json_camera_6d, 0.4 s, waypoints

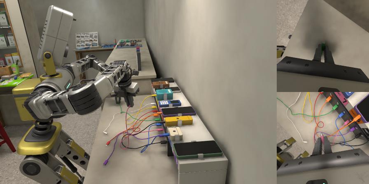R -40 59 990, 17 79 58, 90 12 -43, 9. L -147 69 1459, -5 78 62, 94 -18 29, 11. Base. Camera 610, -6 -93 -37
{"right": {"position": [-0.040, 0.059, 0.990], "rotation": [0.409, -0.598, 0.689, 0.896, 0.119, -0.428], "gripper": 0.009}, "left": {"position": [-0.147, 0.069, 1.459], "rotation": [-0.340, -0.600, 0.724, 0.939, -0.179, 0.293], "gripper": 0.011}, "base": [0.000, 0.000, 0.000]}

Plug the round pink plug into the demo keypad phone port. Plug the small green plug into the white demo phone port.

{"right": {"position": [-0.006, 0.054, 1.036], "rotation": [0.768, -0.510, 0.387, 0.572, 0.274, -0.773], "gripper": 0.000}, "left": {"position": [-0.147, 0.069, 1.459], "rotation": [-0.340, -0.600, 0.724, 0.939, -0.179, 0.292], "gripper": 0.000}, "base": [0.000, 0.000, 0.000]}
